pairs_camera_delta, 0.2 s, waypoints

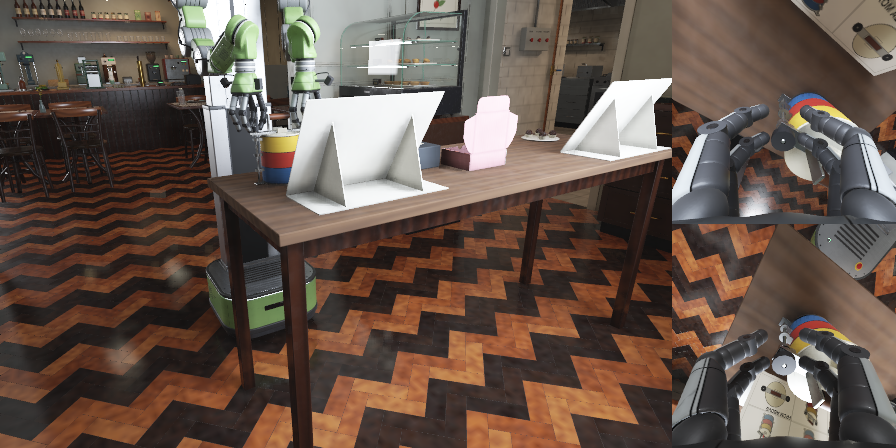R -254 -287 1283, 2 94 34, 45 -31 84, 34, tips 18 -25 146, 18 25 147, -18 25 146, -18 -26 147. L -87 -312 1341, 2 94 34, -45 32 -84, 33, tips 18 25 146, 18 -24 146, -18 -25 146, -18 25 146. Base. Camera 1160, -2 -94 -34

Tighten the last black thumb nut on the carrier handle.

R: position x=-1 y=+1 z=-5 rotation rx=-0.2 ry=-13.4 rz=-4.9 grip=+1 thumb thumb_x=+0 thumb_y=+0 thumb_z=+0 index index_x=+0 index_y=+0 index_z=+0 middle middle_x=+0 middle_y=+0 middle_z=+0 ring ring_x=+0 ring_y=+0 ring_z=+0 | L: position x=+0 y=-2 z=+5 rotation rx=-0.2 ry=-13.4 rz=-4.9 grip=+1 thumb thumb_x=+0 thumb_y=+0 thumb_z=+0 index index_x=+0 index_y=+0 index_z=+0 middle middle_x=+0 middle_y=+0 middle_z=+0 ring ring_x=+0 ring_y=-1 ring_z=+0 | base forward=+0 left=+0 turn_left=+0.0
